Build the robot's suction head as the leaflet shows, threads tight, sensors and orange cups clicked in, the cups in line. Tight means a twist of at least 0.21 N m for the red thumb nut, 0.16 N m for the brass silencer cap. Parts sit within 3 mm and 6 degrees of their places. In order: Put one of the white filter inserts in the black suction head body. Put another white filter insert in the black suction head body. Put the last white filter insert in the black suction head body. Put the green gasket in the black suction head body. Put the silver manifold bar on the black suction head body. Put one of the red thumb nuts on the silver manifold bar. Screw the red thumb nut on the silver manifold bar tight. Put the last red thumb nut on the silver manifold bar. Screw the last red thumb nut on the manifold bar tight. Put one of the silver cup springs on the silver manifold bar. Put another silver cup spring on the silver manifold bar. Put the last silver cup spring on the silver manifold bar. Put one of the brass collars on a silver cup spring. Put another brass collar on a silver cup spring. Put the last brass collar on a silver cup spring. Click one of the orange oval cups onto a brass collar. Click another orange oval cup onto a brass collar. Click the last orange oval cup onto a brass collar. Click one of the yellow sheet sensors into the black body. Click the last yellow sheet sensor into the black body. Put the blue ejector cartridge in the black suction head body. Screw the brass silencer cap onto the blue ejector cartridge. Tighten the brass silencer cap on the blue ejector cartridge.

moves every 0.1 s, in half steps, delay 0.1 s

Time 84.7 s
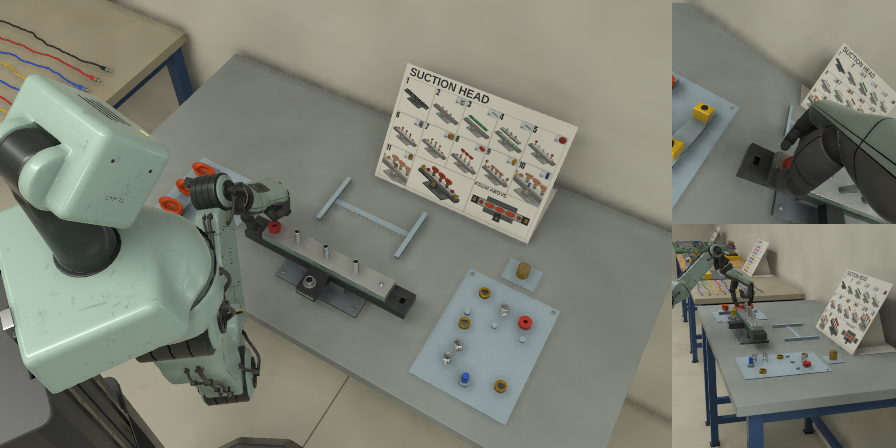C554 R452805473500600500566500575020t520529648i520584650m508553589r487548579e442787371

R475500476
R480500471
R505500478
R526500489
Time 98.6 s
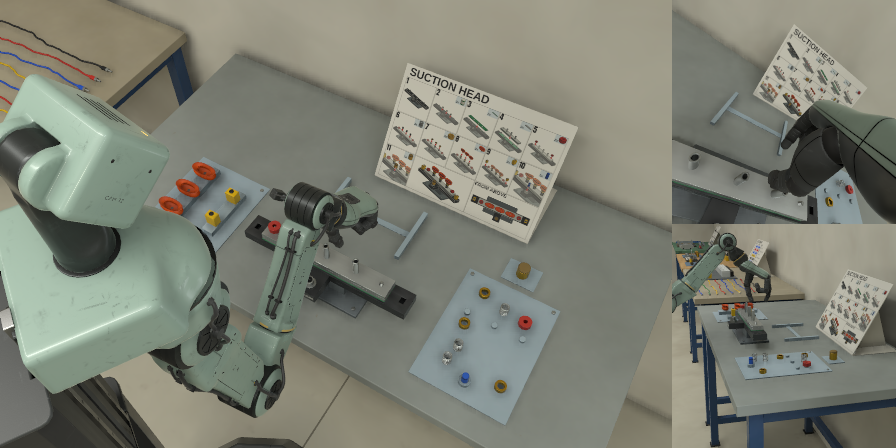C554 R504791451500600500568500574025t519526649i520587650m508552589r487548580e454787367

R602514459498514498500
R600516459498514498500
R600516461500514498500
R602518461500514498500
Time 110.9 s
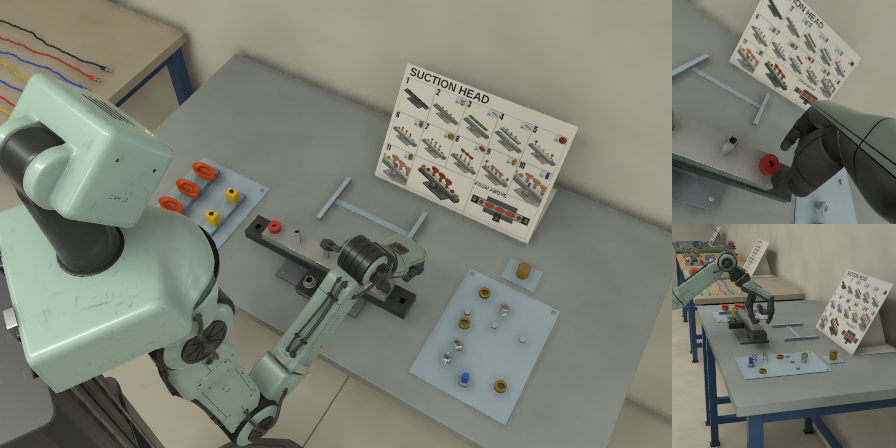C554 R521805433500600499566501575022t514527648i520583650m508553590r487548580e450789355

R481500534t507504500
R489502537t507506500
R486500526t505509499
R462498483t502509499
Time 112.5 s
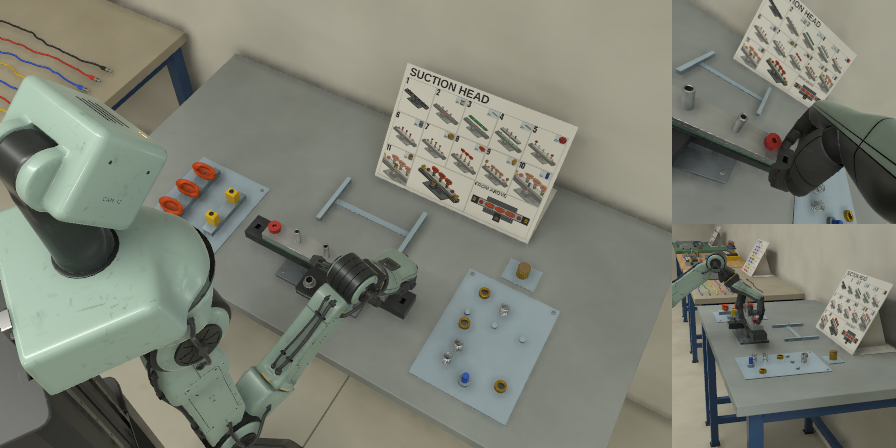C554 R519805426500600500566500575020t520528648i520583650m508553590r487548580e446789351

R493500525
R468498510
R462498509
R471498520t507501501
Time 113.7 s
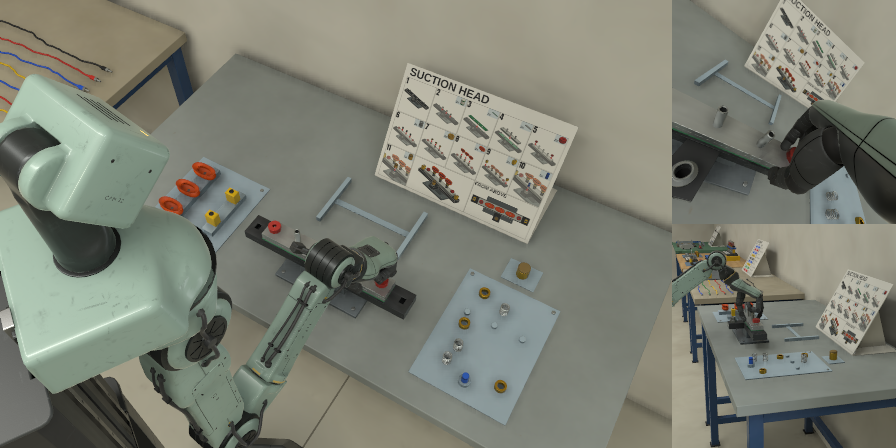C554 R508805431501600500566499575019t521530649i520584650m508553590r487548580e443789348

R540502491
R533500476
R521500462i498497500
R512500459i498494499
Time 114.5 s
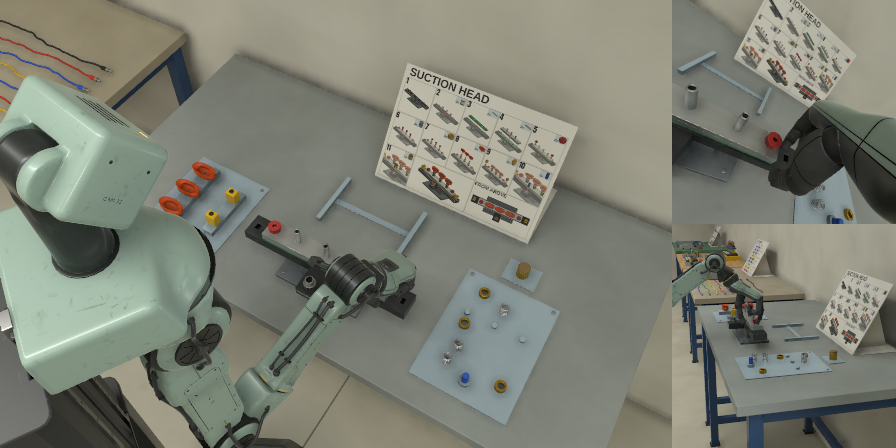C554 R518805425500600500566500575020t520529649i520583650m508553590r487548580e444789350

R509500509
hold
hold
hold
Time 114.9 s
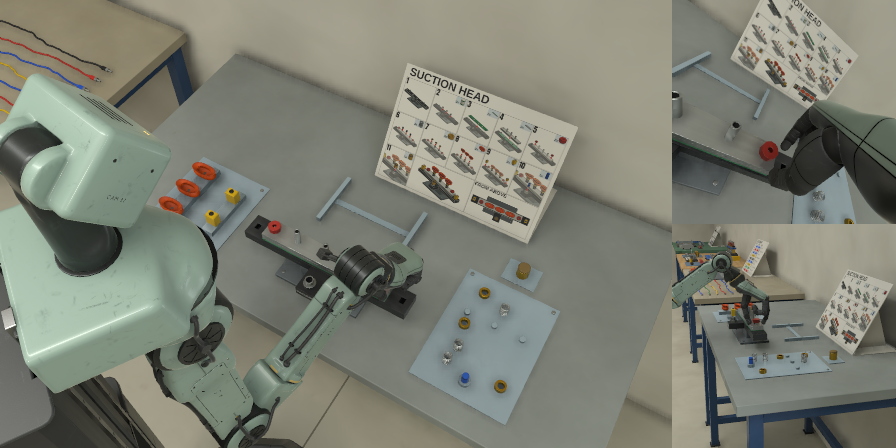C554 R520805428500600500566500575020t520529649i520584650m508553590r487548580e447789353

hold
hold
R500502500
hold
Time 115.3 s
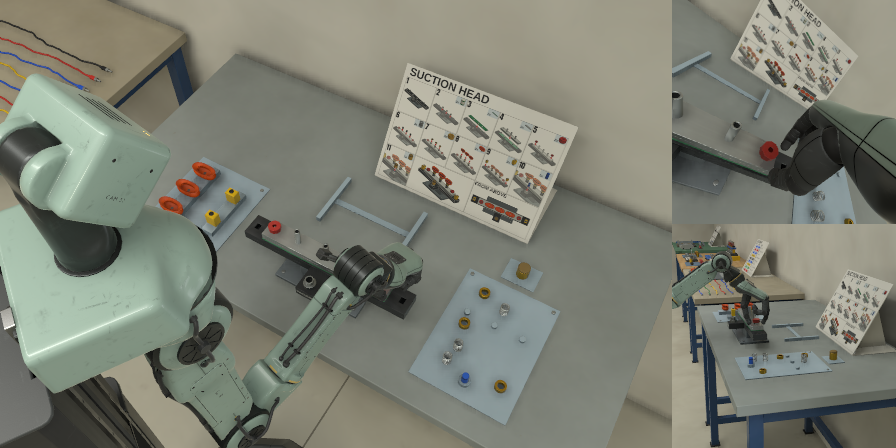C554 R520805428500600500567500575020t520529649i520584650m508553590r487548580e447789352

R500500500
hold
hold
R518500517
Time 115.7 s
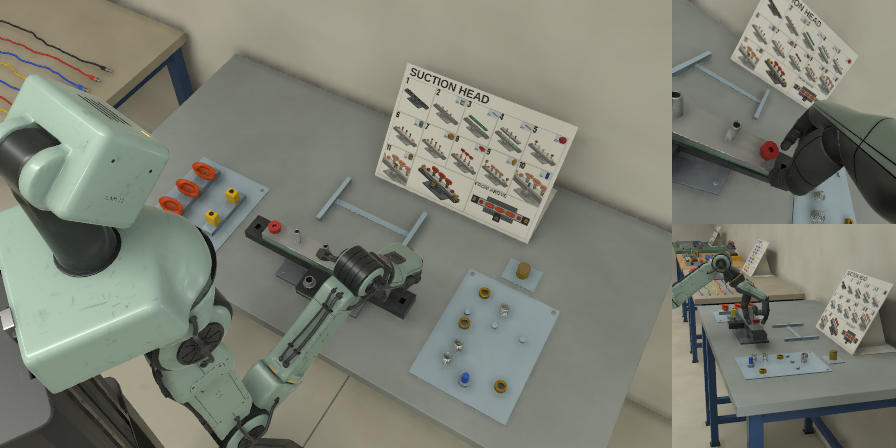C554 R520805428500600500566500575020t520529649i520584650m508553590r487548580e447789352

R530500530
R512498528
R484500516
R469500508
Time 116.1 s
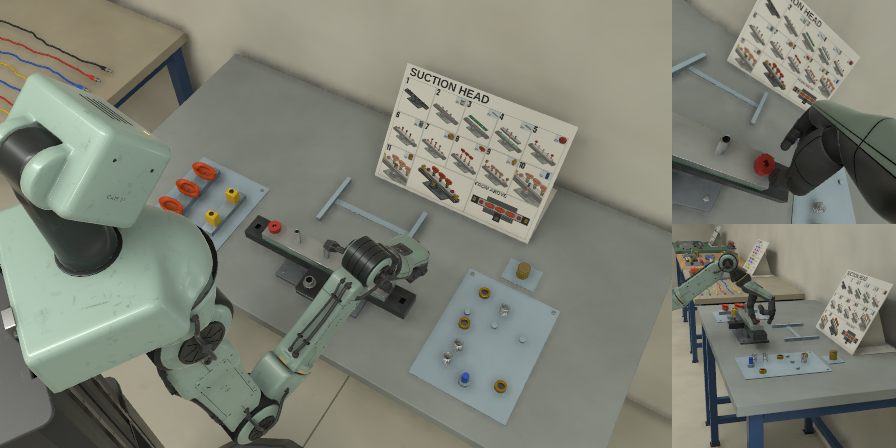C554 R523805433500600499566500575020t516529648i520584650m508553590r487548580e451789356

R464500509
R471500522t507500501
R479500534t509503500
R487500537t509507500
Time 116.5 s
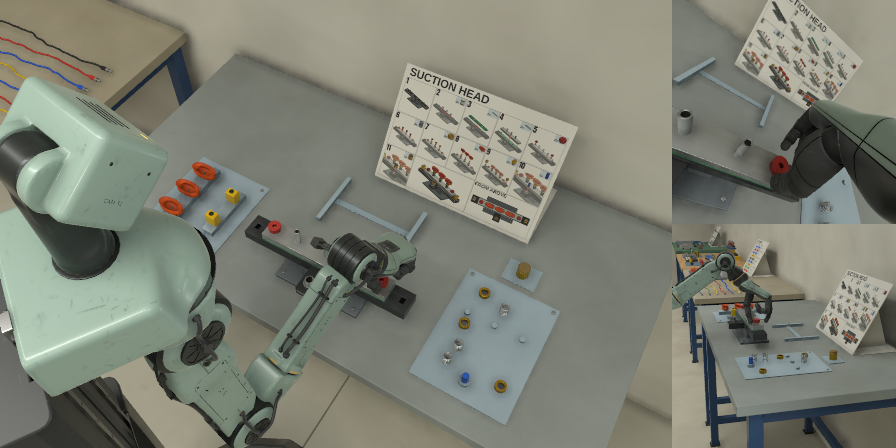C554 R517805436500600499566500575028t515521649i520584650m508553590r487548580e449789355

R486500526t507510499
R464500483t503509499
R443498442t498501500
R469498447t496498500
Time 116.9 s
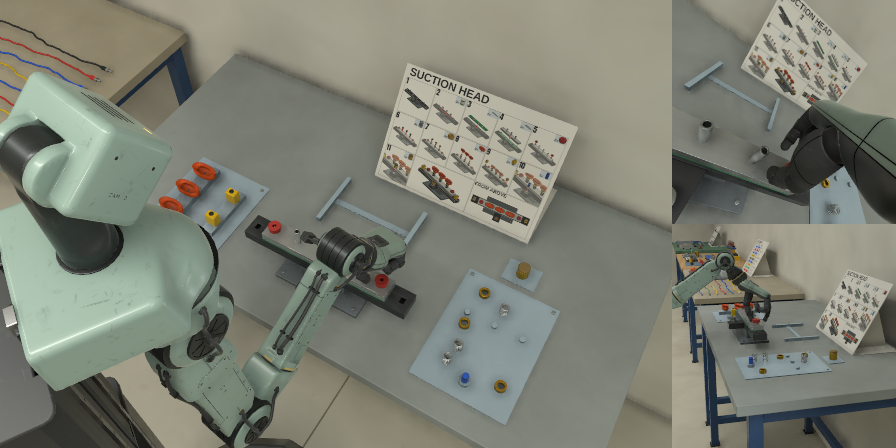C554 R511806436500600499567500575018t524531649i520584650m508553590r487548580e448789354

R509500475
R533502492
R540502491
R534502474
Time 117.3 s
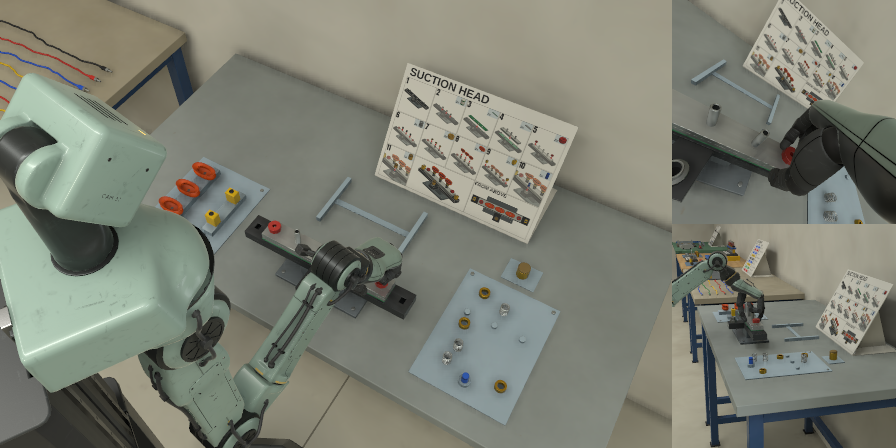C554 R512805432500600500566500575022t520528649i521586650m507553590r487548580e444789349

R519500462i498497500
R511500461i498495499
R513500476i499492499
R538500519i500493499
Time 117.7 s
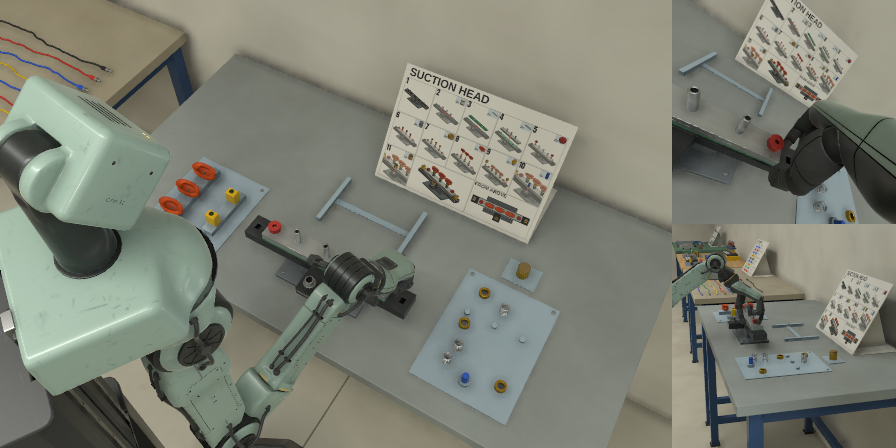C554 R516805424500600500566500575022t520528649i519586650m508553590r487548580e443789349

R557500558i500498500
R532502551i500501500
R491500525
R467498508
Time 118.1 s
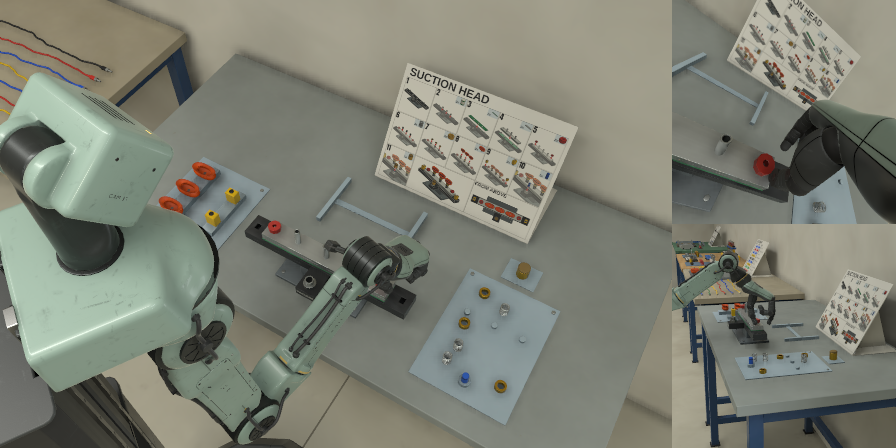C554 R524806433500600499567501575021t518528649i520583650m508553590r487548580e451789356

R462498509
R473498523t507501500
R483500534t508503500
R487502537t508507500
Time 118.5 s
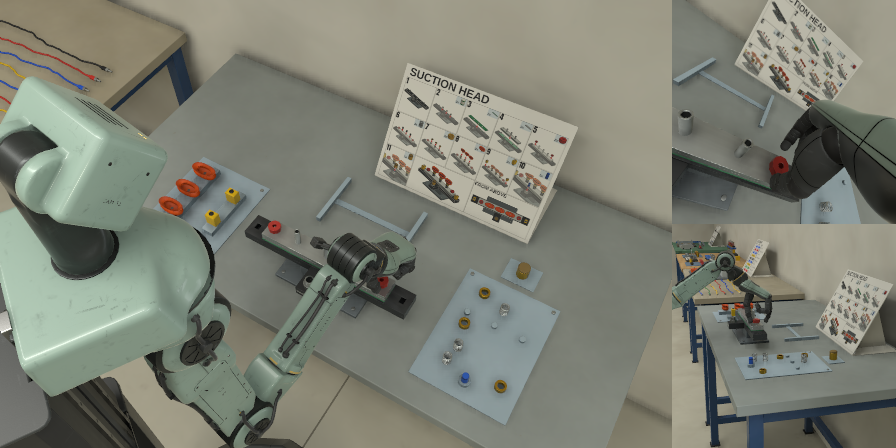C554 R517805437500600499566500575029t518520649i520583650m508553590r487548580e450789355

R484500526t506511499
R462498483t502510499
R443500442t498502500
R471500448t497498500
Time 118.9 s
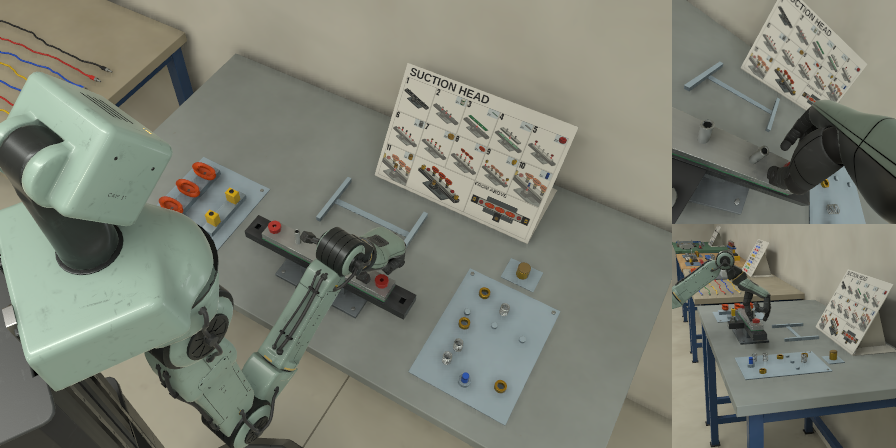C554 R511805436500600499567500575018t523531648i520583650m508553590r487548580e448789354

R509498475
R531502492t498498500
R540502491
R534500474
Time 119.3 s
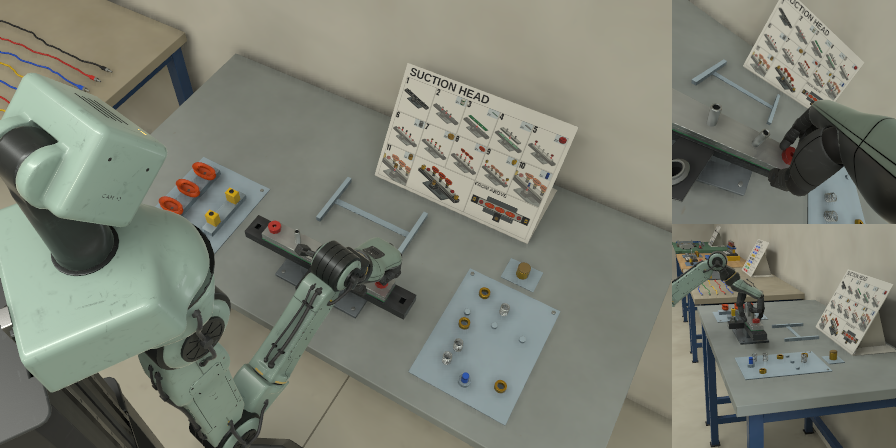C554 R513805431500600500566500575022t520528649i521586650m507553590r487548580e444789350

R521500462i498498499
R511500461i498495499
R514500474i499493499
R538500519i500494499
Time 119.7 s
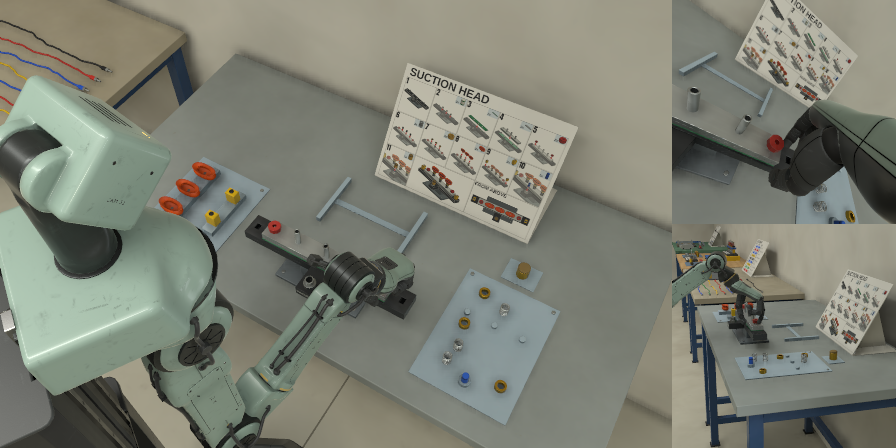C554 R516805424500600500566500575022t519528649i519586650m508553590r487548580e443789349

R557502558i500498500
R532502551
R493500525i500501500
R468498510
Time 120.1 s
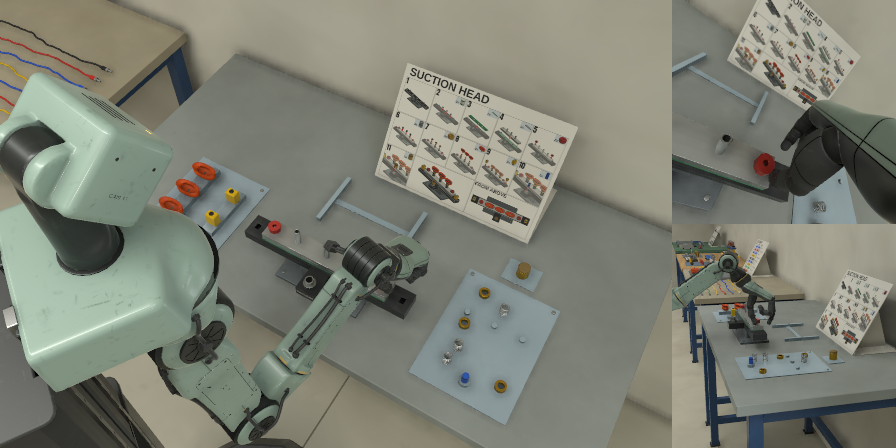C554 R524806433500600499567501575021t518528649i520584650m508553590r487548580e451789356

R462498509t503501500
R471498520t507501500
R481500534t509503500
R489502537t509507500
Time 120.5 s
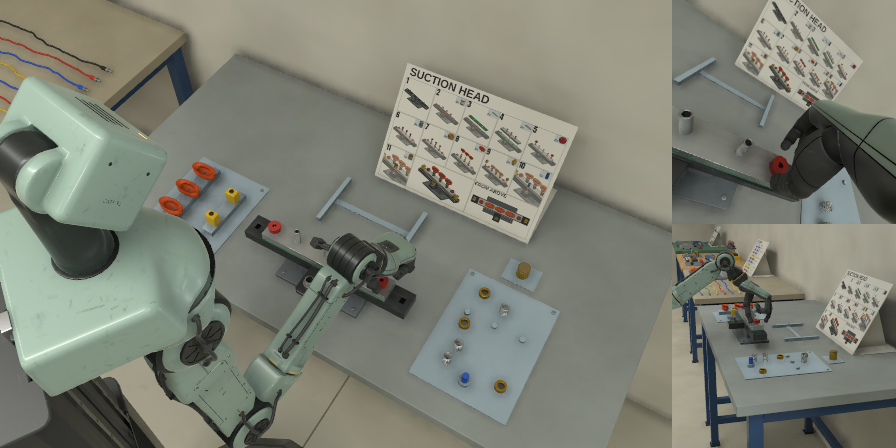C554 R517805435500600500566500575028t516522649i520584650m508553590r487548580e449789355

R486500526t506510499
R462498483t502510499
R443498444t498502500
R468500449t497498500
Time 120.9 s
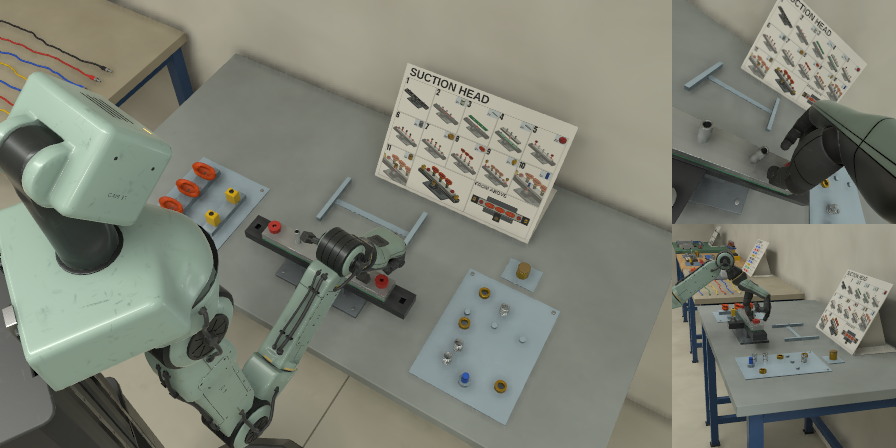C554 R511805436500600499567500575018t523531648i520584650m508553590r487548580e448789354

R509500475t497497500
R533502492t498498500
R540502491
R532502474
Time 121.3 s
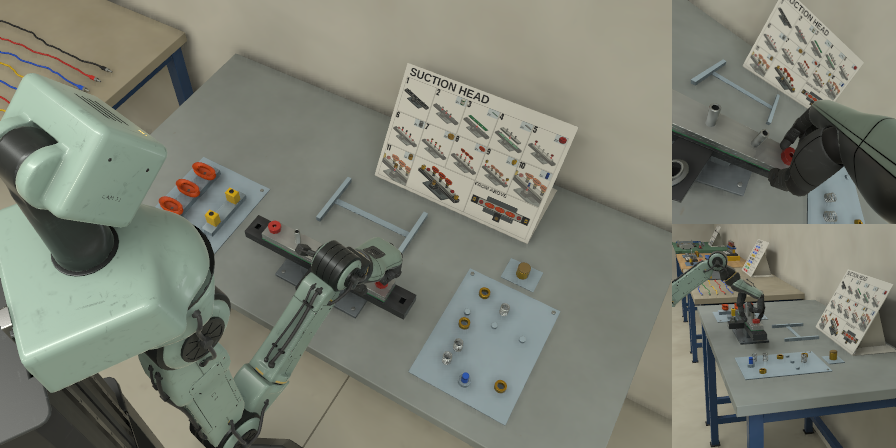C554 R512805432500600500566500575021t520529648i521586650m507553590r487548580e444789349

R519500462i498497500
R511500461
R513500476i500492499
R538500519i500493499
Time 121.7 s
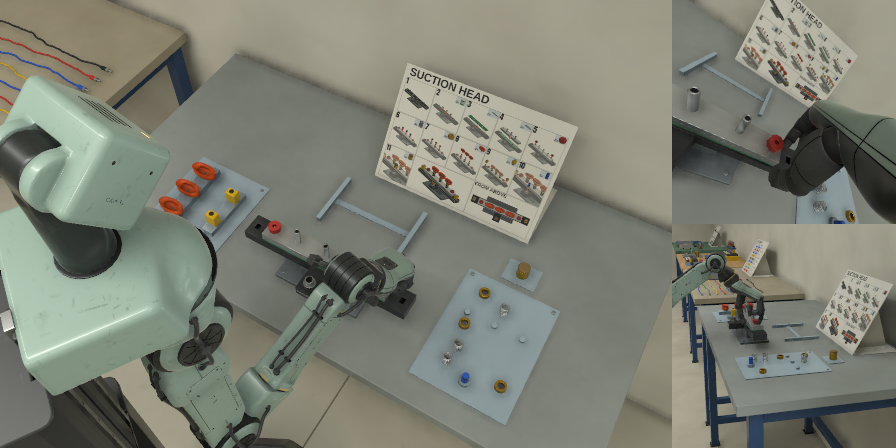C554 R516805424500600500566500575022t520528649i519586650m508553590r487548580e443789349

R557500558i500498500
R532502551i500501500
R491500525
R467498508
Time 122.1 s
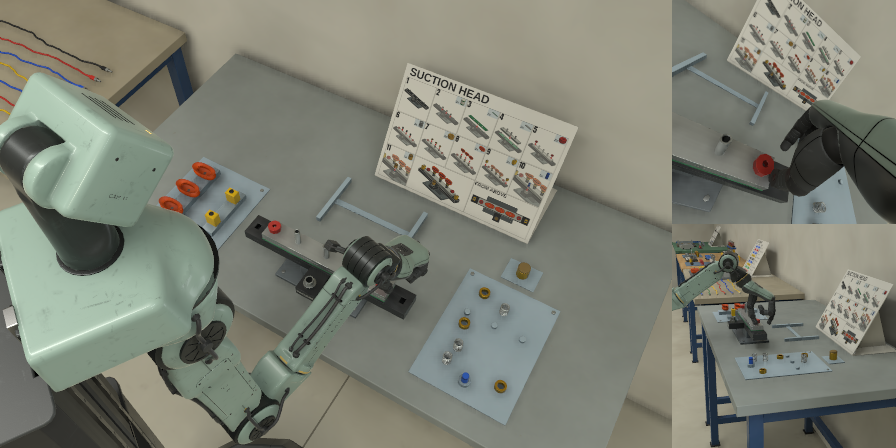C554 R524806433500600499567501575021t518528648i520583650m508553590r487548580e451789356

R462498509
R471498522t507501500
R481502534t509503500
R489502537t509507500
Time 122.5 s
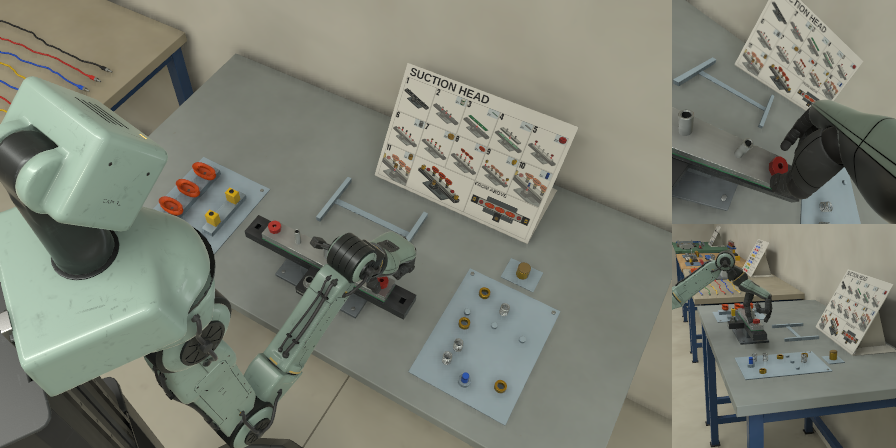C554 R517805436500600499566500575028t516521649i520583650m508553590r487548580e449789355

R488500529t506510499
R480498499t502510499
R472500470t498502500
R479498473t496498500
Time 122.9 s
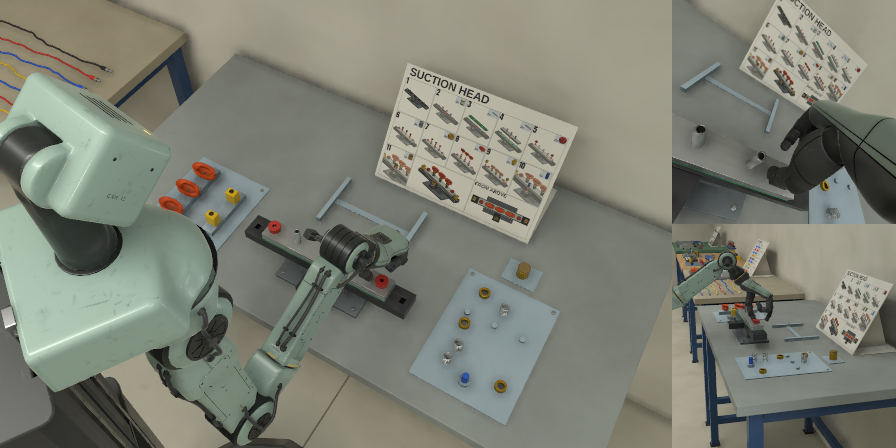C554 R513805439500600499567500575018t523531648i520583650m508553590r487548580e449789356

hold
R500502500t498498500
hold
R496500497
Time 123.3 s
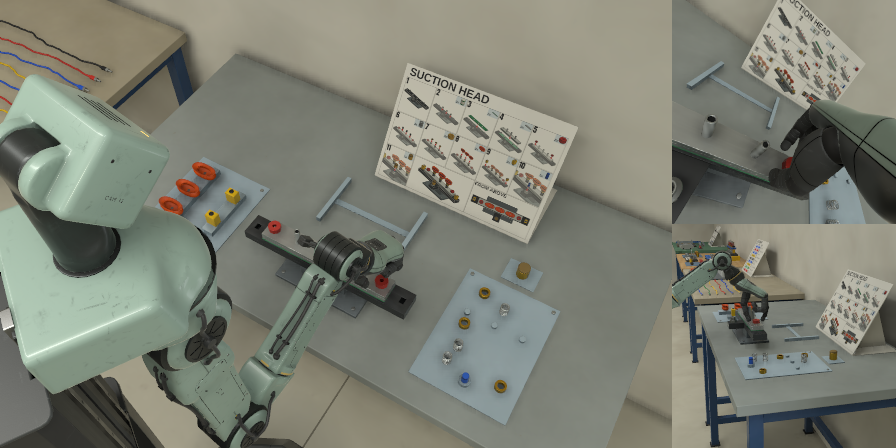C554 R512805436500600500566500575020t520529648i520583650m508553590r487548580e447789352

R482498483
R472500470
R491500475
R518500486
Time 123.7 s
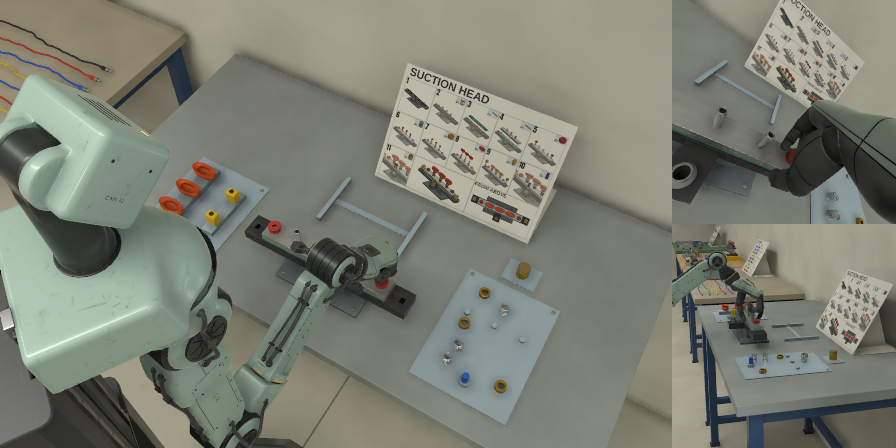C554 R508805432500600500566500575021t519528648i520583650m508553590r487548580e444789349

R533500492
R538500489
R532500474i498501500
R519500464i498497500
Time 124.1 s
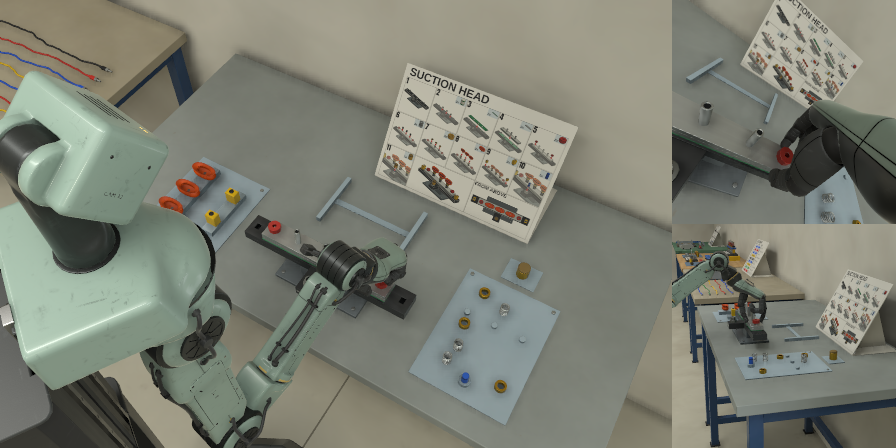C554 R514805431500600500566500575023t519528648i521587650m507553590r487548580e445789350

R513500461
R514500474i499492499
R536500519i500493499
R557500558i500498499
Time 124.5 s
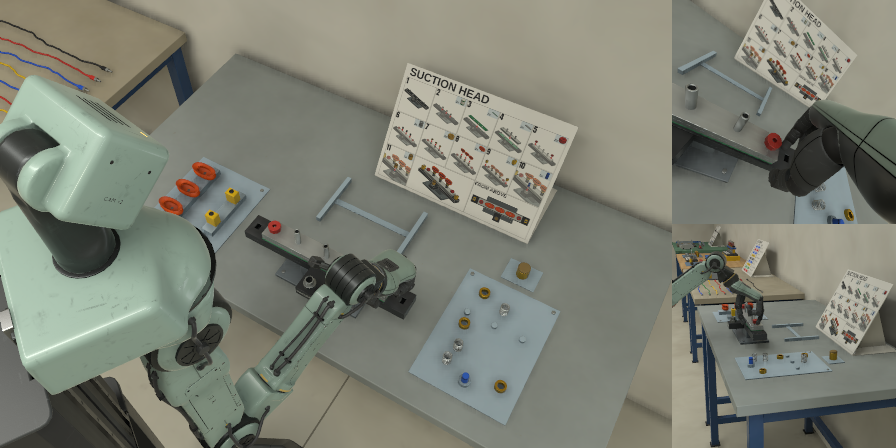C554 R518805425500600500566500575021t519528648i520584650m508553590r487548580e443789349

R534502551i500501500
R493500525
R466498510
R462498509
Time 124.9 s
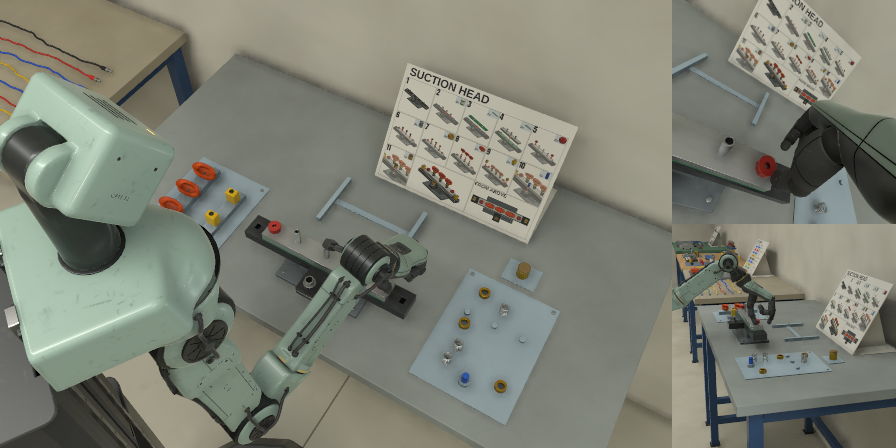C554 R521805433500600499566500575021t513528648i520584650m508553590r487548580e450789355

R471500520t508500501
R479500534t511501501
R485500538t511506500
R482500530t511512499
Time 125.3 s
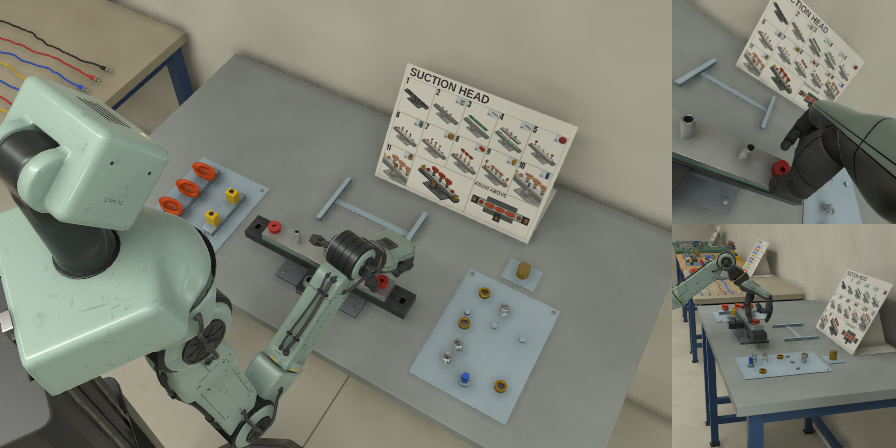C554 R517805437500600499566500575030t518519649i520584650m508553590r487548580e449789355

R462500485t505511499
R445500442t498502500
R471498446t495498500
R510498473
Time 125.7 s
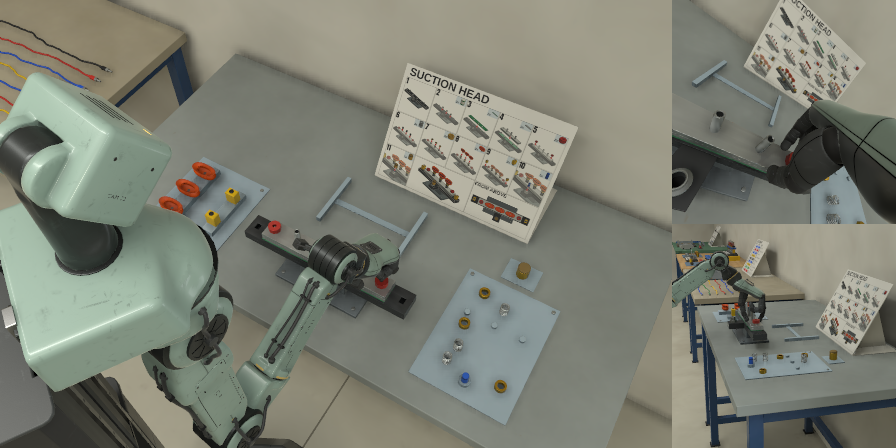C554 R508805432501600500566500575019t523531649i520584650m508553590r487548580e444789350

R531502492
R540502491
R534500474
R526500459i497499500
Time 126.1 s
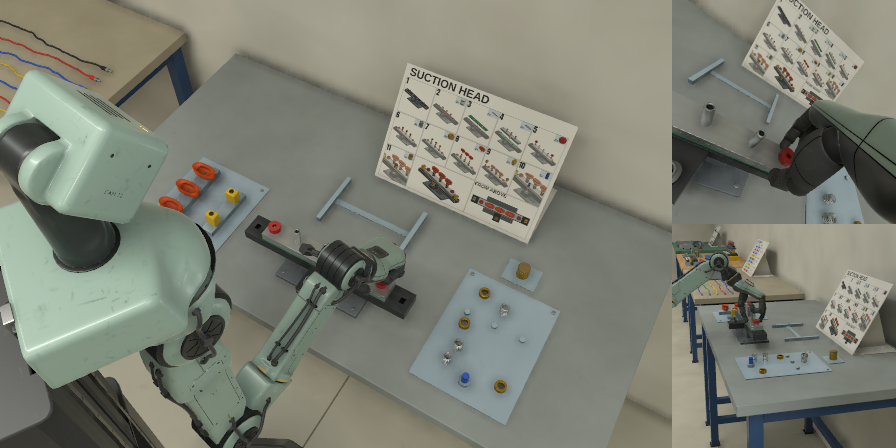C554 R513805431500600500566500575022t520529648i521587651m507553590r487548580e444789350

R515500460
R510500473i499492499
R518500504i499494499
R526500532i500499499
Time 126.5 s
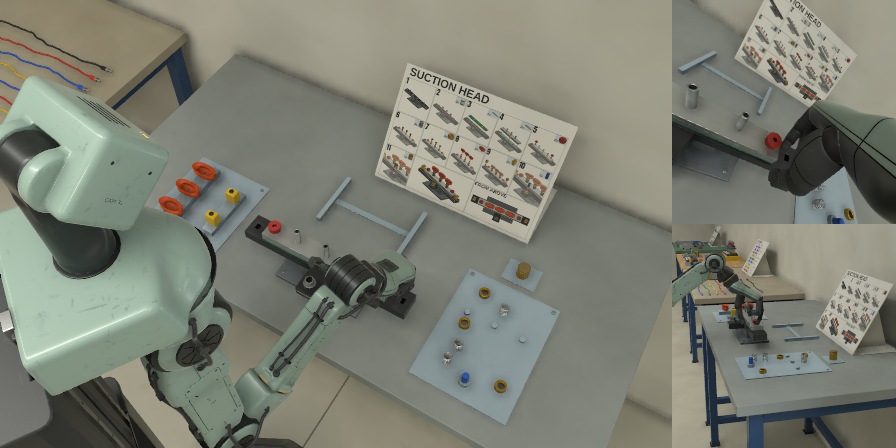C554 R517805424500600500566500575020t520529648i520584650m508553590r487548580e443789349

R507502541i500501500
R479500536500496500500
R477500519500472500500
R489498505500444500500
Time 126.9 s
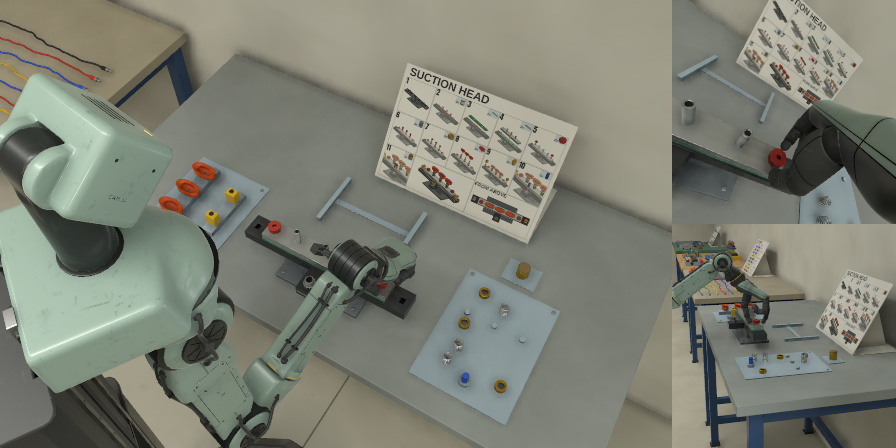C554 R517805432500600499563500578021t520529648i520584650m508553590r487548580e447789353

R500500500502430500500
R504500501502426500500
R502500500500424502500
R500500498500426502500i500499500
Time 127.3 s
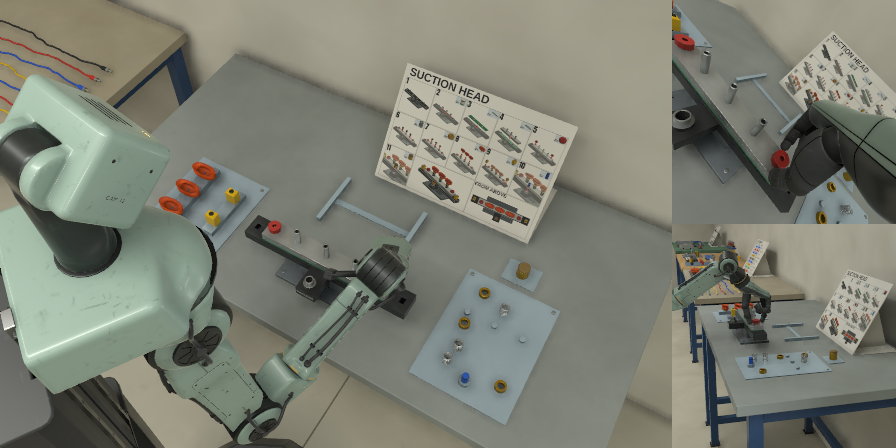C554 R516806432501600500515500599021t520529648i520584650m508553590r487548580e453789356

R500500498500450502500t499504500i500495500
R502500500500480502500
Rt500504500i501495500
R500500498t500504500i500495500
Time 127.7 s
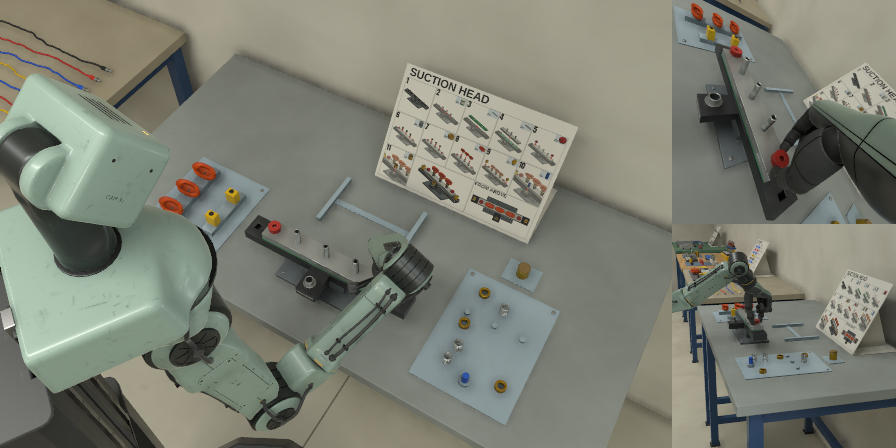C554 R516806432500600500485500599015t519532648i520580650m508553590r487548580e461787361

Rt500504500i500495500
Rt500502500i500496499
Rt501513496i502485495m500500497r500501497
Rt502523492i504476491m500500496r500500496
Rt503527490i505472489
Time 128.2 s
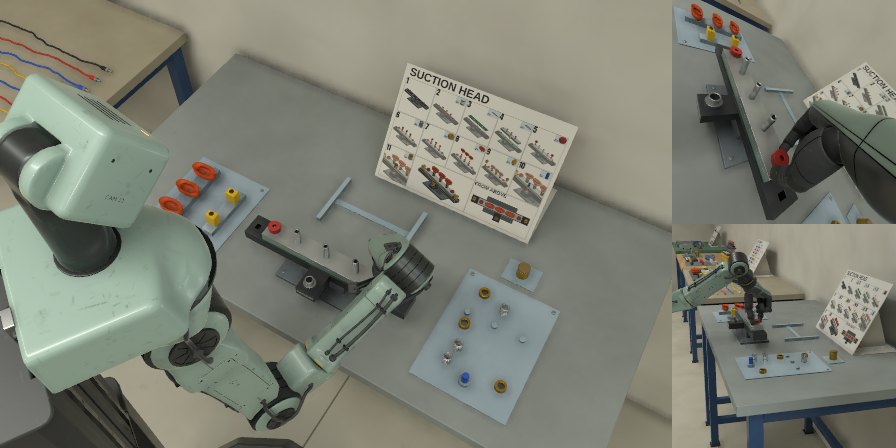C554 R516806432500600500486500599011t519534648i521577650m508553588r486549578e462787361

Rt503528491m500500496r500500497
Rt503527491i505472489m500500496r500500497
Rm500500496r500500497
R500498500500506500500m500500496r500501497
